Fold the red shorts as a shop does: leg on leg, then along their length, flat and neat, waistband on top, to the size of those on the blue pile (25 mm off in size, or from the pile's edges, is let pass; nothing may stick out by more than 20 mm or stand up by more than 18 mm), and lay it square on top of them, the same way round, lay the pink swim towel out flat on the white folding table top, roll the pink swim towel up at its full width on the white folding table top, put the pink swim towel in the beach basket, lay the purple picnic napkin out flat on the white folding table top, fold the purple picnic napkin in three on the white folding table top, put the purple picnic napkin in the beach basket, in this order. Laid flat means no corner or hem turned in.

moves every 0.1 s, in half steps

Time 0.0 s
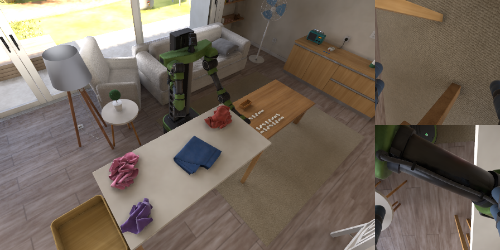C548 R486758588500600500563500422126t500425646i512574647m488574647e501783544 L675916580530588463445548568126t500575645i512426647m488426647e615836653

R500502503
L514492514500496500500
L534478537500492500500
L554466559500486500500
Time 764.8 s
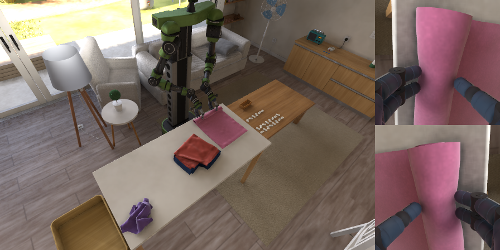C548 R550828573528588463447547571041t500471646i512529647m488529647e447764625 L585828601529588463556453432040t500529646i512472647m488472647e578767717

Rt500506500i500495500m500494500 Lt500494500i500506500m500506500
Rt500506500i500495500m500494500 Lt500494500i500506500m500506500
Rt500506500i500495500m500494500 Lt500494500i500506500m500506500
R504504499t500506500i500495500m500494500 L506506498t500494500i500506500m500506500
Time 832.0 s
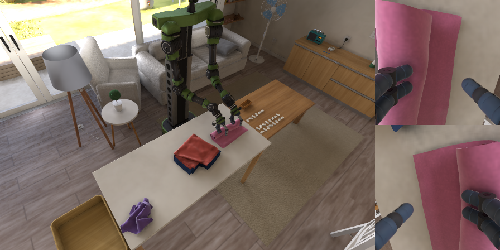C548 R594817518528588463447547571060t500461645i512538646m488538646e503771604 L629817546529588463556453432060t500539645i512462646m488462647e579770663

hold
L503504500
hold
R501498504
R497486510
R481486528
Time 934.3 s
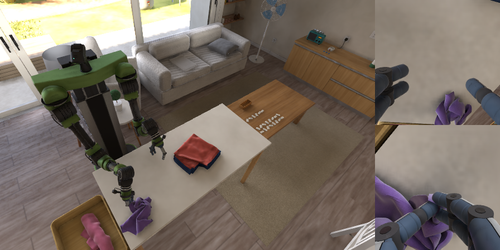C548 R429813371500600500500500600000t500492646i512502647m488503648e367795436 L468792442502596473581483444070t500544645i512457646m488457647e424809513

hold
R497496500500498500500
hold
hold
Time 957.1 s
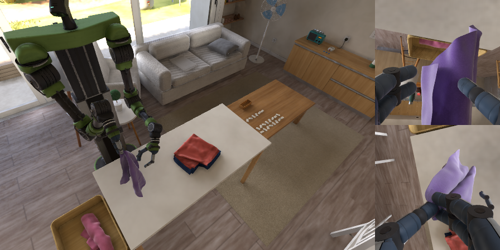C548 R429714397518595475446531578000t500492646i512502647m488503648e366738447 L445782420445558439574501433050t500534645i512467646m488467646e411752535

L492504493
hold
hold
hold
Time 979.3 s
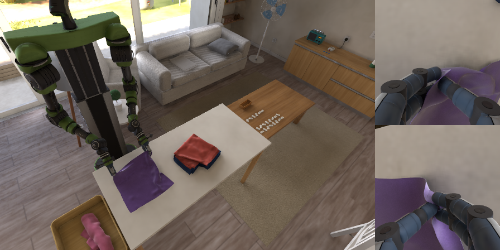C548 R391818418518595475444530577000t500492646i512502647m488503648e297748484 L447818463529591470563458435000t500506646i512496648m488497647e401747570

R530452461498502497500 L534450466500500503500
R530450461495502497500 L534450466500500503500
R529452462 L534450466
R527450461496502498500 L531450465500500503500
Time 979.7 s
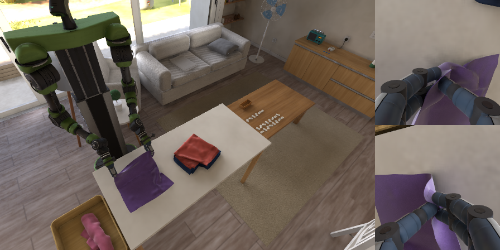C548 R396810413519594473445533577000t500492646i512502647m488503648e302749482 L452810458527591469564459435000t500506646i512496648m488497647e400748566

R530450461 L534450463
R531450458498502497500 L536448459498498501500
R535448457 L537448456498498501500
R534448456 L537448456497498502500
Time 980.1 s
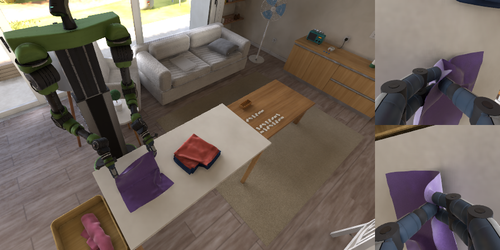C548 R400803407520594472446534577000t500492646i512502647m488503648e307750480 L457803453526591469565459436000t500506646i512496648m488497647e400750560

R534448456497500500500 L537448456
R535448454497502500500 L537448456
R535448454 L537446456498498501500
R534448453498502497500 L535448457
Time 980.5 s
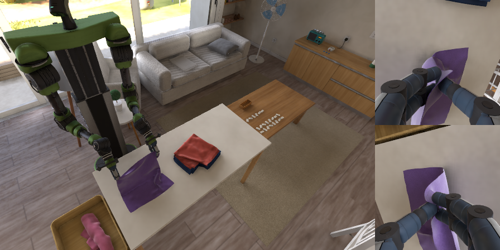C548 R407793399520593470447536577000t500492646i512502647m488503648e314752476 L464793445526591468566459437000t500506646i512496648m488497647e403751552

R535448454 L535448457498498501500
R531450458 L533450458
R524464469 L524464469
R511480481 L514480482
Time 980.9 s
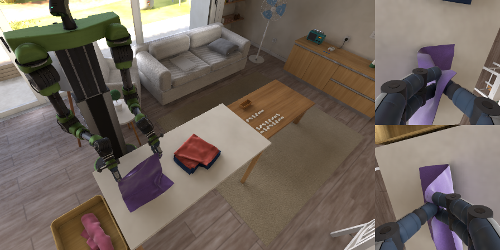C548 R412785393521593470448537577000t500492646i512502647m488503648e321752472 L469785438525591467567459437000t500506646i512496648m488497647e406752544

hold
hold
hold
hold
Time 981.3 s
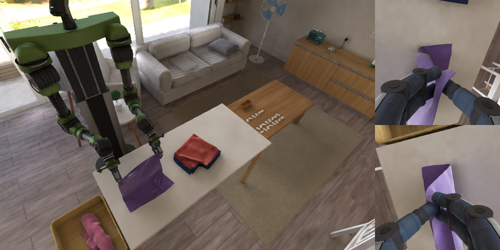C548 R413784392521593470448537577000t500492646i512502647m488503648e322752471 L470785438525591467567459437000t500506646i512496648m488497647e406752543

hold
hold
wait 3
R492512506 L492512506
R486524514 L484524515
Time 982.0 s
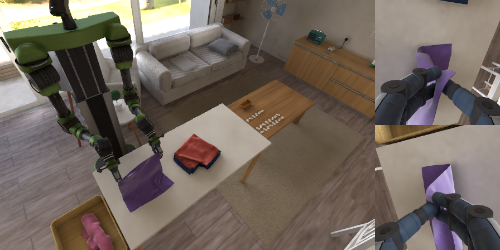C548 R413784392521593470448537577000t500492646i512502647m488503648e322752471 L470785438525591467567459438000t500506646i512496648m488497647e406752543

R482534522 L480534523500502500500
R479538525501500502500 L477538526
R477538526 L477538526
R477538523 L477538526
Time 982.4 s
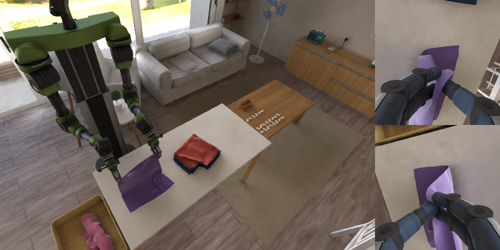C548 R410789395521593470448537577000t500492646i512502647m488503648e318752474 L467790441525591467566459437000t500506646i512496648m488497647e404752549

R477538523501498502500 L477538526500502500500
R477538523 L477538526
R477538523503498500500 L479538525
R477540523 L479538525500502500500
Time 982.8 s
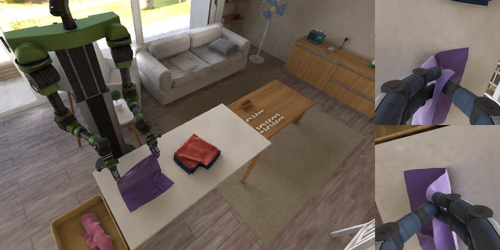C548 R406796400520593471447536577000t500492646i512502647m488503648e313751477 L464796446525591467566459437000t500506646i512496648m488497647e402751554

R477538523 L479538525
R479540525501498502500 L479540525500502500500
R479538525 L479540525501502502500
R477538523 L479538525
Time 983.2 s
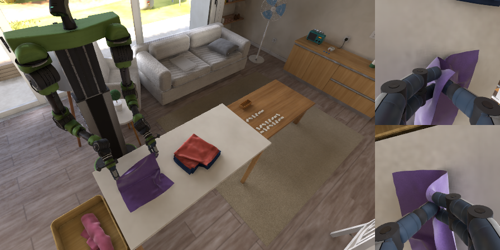C548 R403802404520594471446535577000t500492646i512502647m488503648e309751479 L460803451524591467565459436000t500506646i512496648m488497647e400750558

R476538524503500500500 L479538525500502500500
R477538523504500502500 L479538525500502500500
R476538524 L479538525
R477538523504498502500 L477538526500502500500
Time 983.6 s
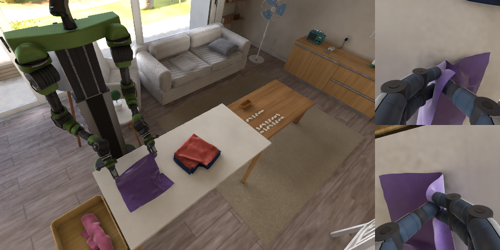C548 R399808408519594473446533577000t500492646i512502647m488503648e306750481 L457809455524591466565459435000t500506646i512496648m488497647e398749562

R477538523504498502500 L477538526
R479540525504498502500 L477538526
R477538523 L477538526
R477538523502498503500 L479536525500502500500
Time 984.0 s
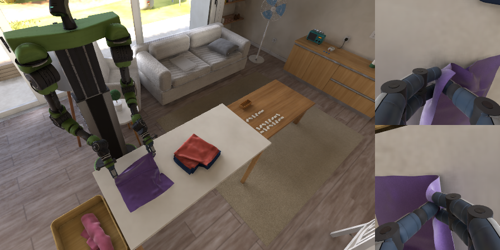C548 R396814413519595475445531577000t500492646i512502647m488503648e303749482 L454814459523591466564459435000t500506646i512496648m488497647e397748566

R477538523 L477538526
R480538523504498502500 L477536523
R485526517 L484526515
hold
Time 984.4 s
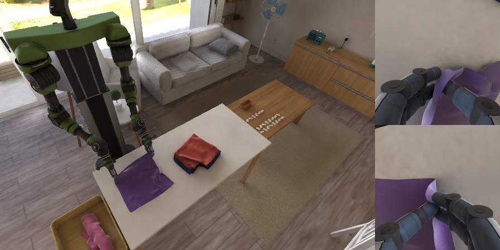C548 R393819416518595476444530577000t500492646i512502647m488503648e300749483 L451820463523591466564459435000t500506646i512496648m488497647e397747569

hold
hold
hold
R495510504501500502500 L494508502502500499500
R489516509502500503500 L489516509500500497500
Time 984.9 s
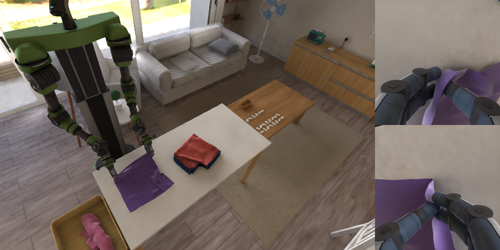C548 R392820417518596477444529577000t500492646i512502647m488503648e300749483 L450821464523591466564459434000t500506646i512496648m488497647e397747569

R486522514 L486522514
R482524516504500502500 L485524517499498496500
R484524518504500502500 L486524514499498496500
R484524518505500503500 L486524514501498494500
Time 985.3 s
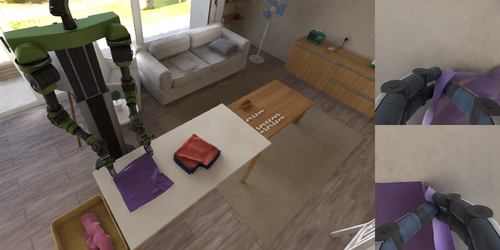C548 R390824420516596478443527578000t500492646i512502647m488503648e298748483 L448824466525591466563458435000t500506646i512496648m488497647e398746571

R485524517 L486524514
R485524517505500503500 L486524514501500494500
R485524517 L486524514501498494500
R484522515505500503500 L486522514499498493500
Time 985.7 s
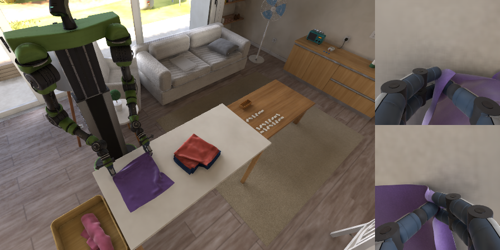C548 R388827423515597480443525578000t500492646i512502647m488503648e297748483 L446828469528590466563456435000t500506646i512496648m488497647e399746573

R484522515505500503500 L486520511499498493500
R486520514505500503500 L487518510499498493500
R490516510 L492514506
hold
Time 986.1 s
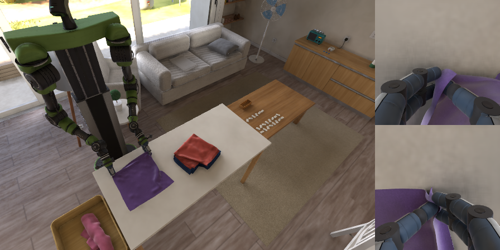C548 R385831426513598483442521579000t500492646i512502647m488503648e296747483 L444831471532589466561453436000t500506646i512496648m488497647e402746574

R497504500501500502500
R499502498
hold
hold
R497500500t500514493i500490494m500489494
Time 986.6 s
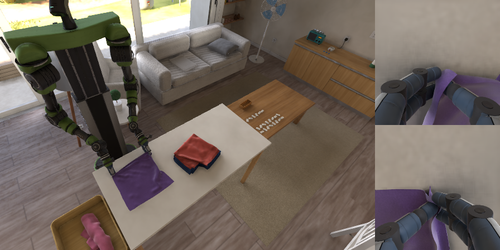C548 R385831426512598483442521579000t500492646i512502647m488503648e296747483 L444831471532588466561453436000t500506646i512496648m488497647e402746574

R495500504t500501497i500503498m500502497
R494498505t500487499i500516499m500517499
R494494505t500481500i500522500m500521499
R495486504t500481501i500522500m500521500
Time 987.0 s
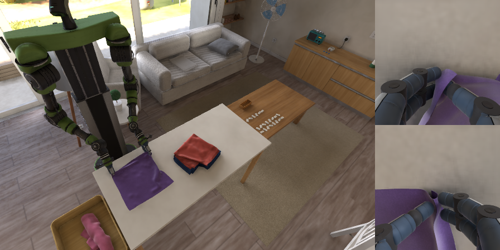C548 R384831427512598483442521579013t500483645i512513646m488514646e295747484 L444831471532588466561453436000t500506646i512496648m488497647e402746574

R497482502t500490500i500513500m500512500
R498484501t500497500m500505500
hold
R499498498
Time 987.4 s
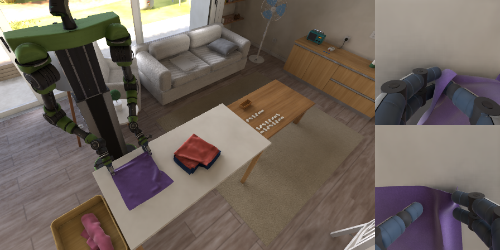C548 R384828428512598483442521579035t500473645i512526646m488526646e293747484 L444831471532588466561453436000t500506646i512496648m488497647e402746574

hold
hold
R502480496500502500500
R506460495500504500500
R511442494500506500500
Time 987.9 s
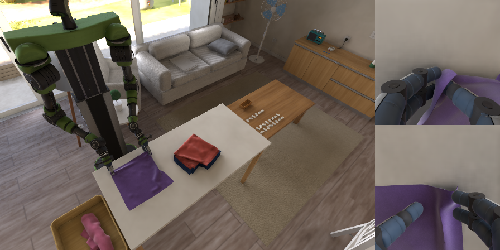C548 R384825428512598483443521579035t500473645i512526646m488526646e293746484 L444831471532588466561453436000t500506646i512496648m488497647e402746574

R512436496500506500500
R512434493500506500500
R511438494502506499500
R508456494
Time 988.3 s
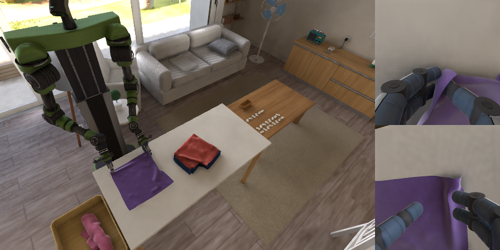C548 R386815427512598483446521581035t500473645i512526646m488526646e292746484 L444831471532588466561453436000t500506646i512496648m488497647e402746574

hold
hold
hold
hold
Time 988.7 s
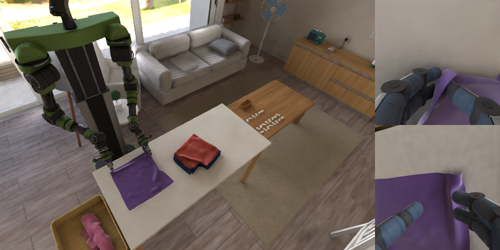C548 R387812427512598483446521582035t500473645i512526646m488526646e292746484 L444831471532588466561453436000t500506646i512496648m488497647e402746574

R532502495500500497500t500495500i500505500m500505500
R566502494501500494500t500487500i500513500m500513500
R595502491500500490500t500483500i500517500m500517500
R605504488501500489500
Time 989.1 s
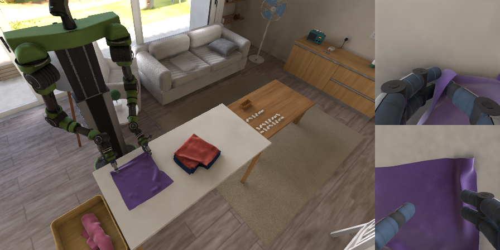C548 R397812426515597483447523582061t500460645i512538646m488538646e298748480 L444831471532588466561453436000t500506646i512496648m488497647e402746574

R607504487501498489500
R607502487501498489500i500503500m500503500
R605502488501498489500
R605500488502498486500
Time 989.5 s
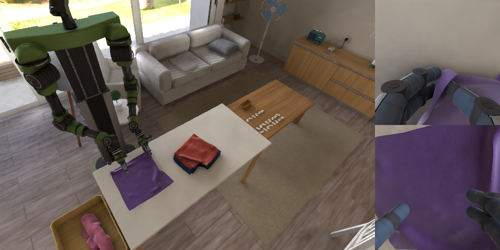C548 R414812424521596483448525582070t500456645i512543646m488543646e310751475 L444831471532588466561453436000t500506646i512496648m488497647e402746574

R605502488502500486500
R605502488502500486500
R605502488501500489500
R605504488501498489500
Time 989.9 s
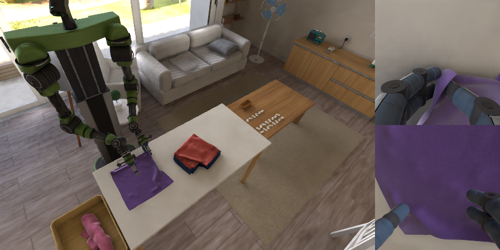C548 R431813423528595484450528582070t500456645i512543646m488543646e323752470 L444831471532588466561453436000t500506646i512496648m488497647e402746574

R605504488501498489500
R598504489501498489500
R571502493
R539500495501500494500
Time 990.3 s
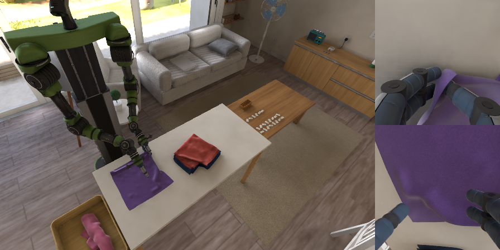C548 R446813421533593485451530581070t500456645i512543646m488543646e337751467 L444831471532588466561453436000t500506646i512496648m488497647e402746574

R513500497
hold
hold
hold
L499498498
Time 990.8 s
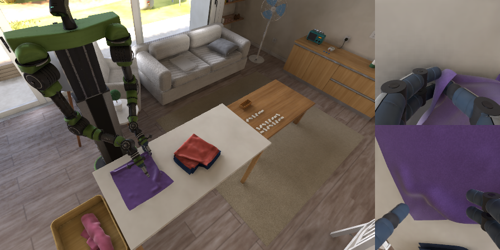C548 R447813421533593485451531582070t500456645i512543646m488543646e338751466 L444831471532588466561453436000t500506646i512496648m488497647e402746574

R499500498
Re498512501 Le498508507
Re498524501 Le499518511
Re496534501 Le497528515
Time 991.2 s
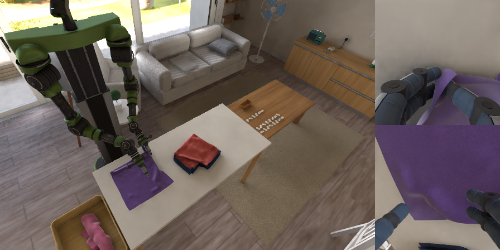C548 R447813421534593485451531582070t500456645i512543646m488543646e338752466 L444831471532588466561453436000t500506646i512496648m488497647e402747574

Re496542501 Le496532518
R499498498e496546501 Le496538521
Re496552501 Le496542521
Re498554501 Le495544522
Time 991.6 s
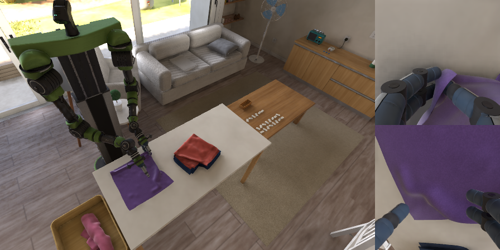C548 R447813421534593485451531582070t500456645i512543646m488543646e337759467 L444831471532588466562453436000t500506646i512496648m488497647e402752577

Re500556500 Le496546521
Re502554499 Le495546519
R500502497e503552500 Le496544518
Re504548499 Le497542515
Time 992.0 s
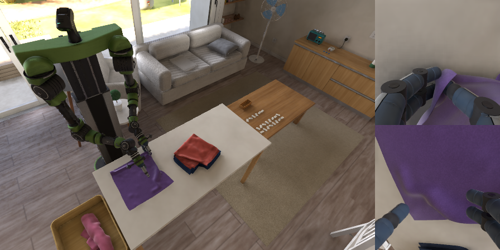C548 R447813421534593485451531582070t500456645i512543646m488543646e336768467 L444831471532588466561453436000t500506646i512496648m488497647e401760580

Re504542499 Le497536512
Re504536499 L499502498e497530510
R499502498e504528499 Le498524507
hold
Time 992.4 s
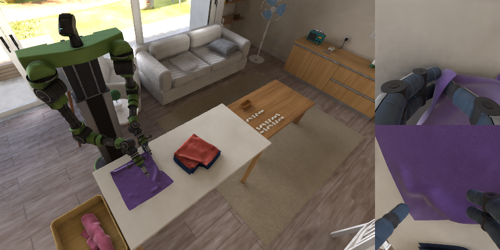C548 R447813421533593485451531582070t500456645i512543646m488543646e337774467 L444831471532588466561453436000t500506646i512496648m488497647e401765582

hold
hold
hold
R532508492497498502500t500506500i500494500m500494500
R566516486494496502500t500512500i500488500m500488500
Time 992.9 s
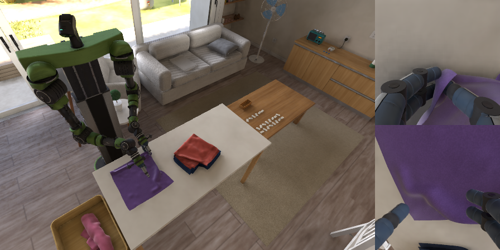C548 R448813421533593485451531581068t500457645i512542646m488542646e338775466 L444831471532588466561453436000t500506646i512496648m488497647e401766583

R596520483492494503500t500512500i500488500m500488500
R606522483490494503500t500512500i500488500m500488500
R608520481490494503500t500512500i500488500m500488500
R606520483490494503500t500512500i500488500m500488500
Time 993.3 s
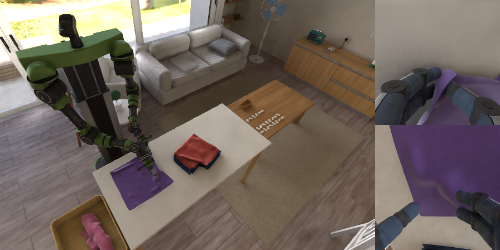C548 R464817418532593481448534578039t500472645i512528647m488528647e353771463 L444831471532588466561453436000t500506646i512496648m488497647e401766583

R606520483490494503500t500501500i500499500m500499500
R603524485490494503500t500506498i500495499m500495499
R583532488t500501500i500499500m500499500
R556542494t500507498i500494499m500494499
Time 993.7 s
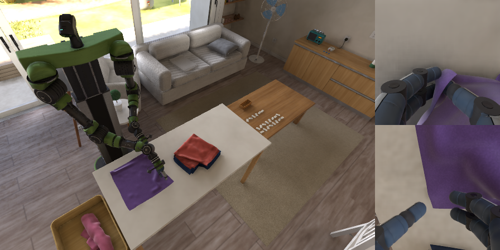C548 R481821416530592477444537575026t500478645i512522646m488522646e370762460 L444831471532588466561453436000t500506646i512496648m488497647e401766583

R535548496t500510497i500492498m500492498
R525548496t500499500i500500501m500500501
R516536498t500503500i500497500m500497500
Rt500496502i500501501m500501501
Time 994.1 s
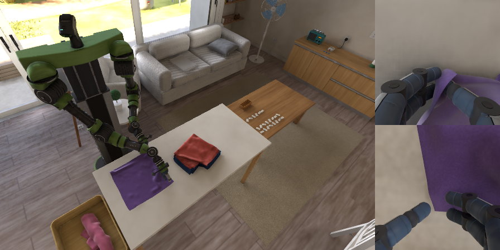C548 R486828415530592476444537574019t500482644i512518646m488518646e379756458 L444831471532588466561453436000t500506646i512496648m488497647e401766582

Rt500502500i500497499m500497499
Rt500497501i500501500m500501500 L499500498
Rt500499501
Rt500498501i500501501m500501501
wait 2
R497498500
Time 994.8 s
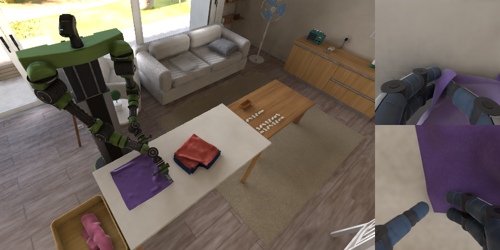C548 R486829415531592477444537574020t500481645i512518647m488518647e380756458 L444831471532588466561453436000t500506646i512496648m488497647e401766582

hold
hold
R497500500
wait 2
R500506500497502505500
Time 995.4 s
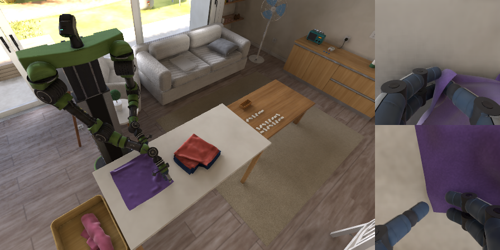C548 R486829415531592477444537574020t500481645i512518647m488518647e379756458 L444831471532588466561453436000t500506646i512496648m488497647e401766582

R501512502493504511500
R504516502490506516500
R502514503488508514500
hold
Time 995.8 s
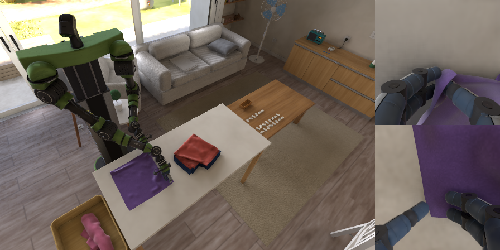C548 R487831416523593471444537574020t500481645i512518647m488518647e386750459 L444831471532588466561453436000t500506646i512496648m488497647e401766582

R497504500495504507500
hold
hold
hold
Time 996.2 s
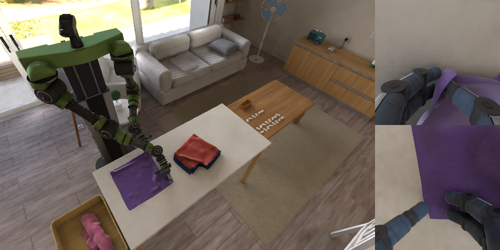C548 R486832416521593469444537574020t500481645i512518647m488517646e389747459 L444831471532588466561453436000t500506646i512496648m488497647e401766582

Rm500501500
hold
R497502500
L497500500
L495502504
Rm500502501 L493502508
